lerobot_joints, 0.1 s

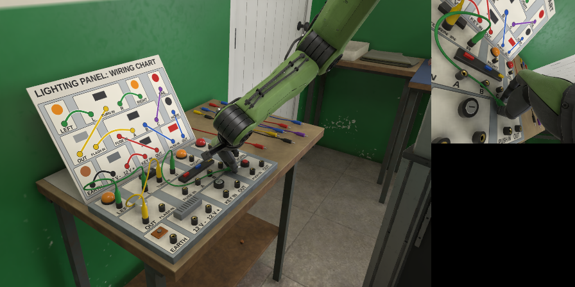R joints -20 32 90 -100 101, 169 -459 855, -37 7 -93, -25 -97 3, 2, tips 14 34 125, 16 59 125, 6 44 74, -10 41 65. Torso joints 895. Camera 702 93 1332, -58 -67 -47, -76 65 1
{"j1.pos": -20.4, "j2.pos": 32.5, "j3.pos": 90.2, "j4.pos": -100.1, "j5.pos": 100.7, "grip.pos": 2, "thumb_x.pos": 13.6, "thumb_y.pos": 34.1, "thumb_z.pos": 124.6, "index_x.pos": 16.1, "index_y.pos": 58.8, "index_z.pos": 125.3, "middle_x.pos": 6.4, "middle_y.pos": 44.0, "middle_z.pos": 73.6, "ring_x.pos": -10.2, "ring_y.pos": 40.6, "ring_z.pos": 65.4, "t1.pos": 895.4}

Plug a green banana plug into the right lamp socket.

{"j1.pos": -20.5, "j2.pos": 32.5, "j3.pos": 90.1, "j4.pos": -100.0, "j5.pos": 100.7, "grip.pos": 0, "thumb_x.pos": 17.6, "thumb_y.pos": 56.1, "thumb_z.pos": 115.6, "index_x.pos": 19.1, "index_y.pos": 39.8, "index_z.pos": 117.3, "middle_x.pos": 6.4, "middle_y.pos": 43.9, "middle_z.pos": 70.8, "ring_x.pos": -10.2, "ring_y.pos": 40.6, "ring_z.pos": 62.7, "t1.pos": 895.3}
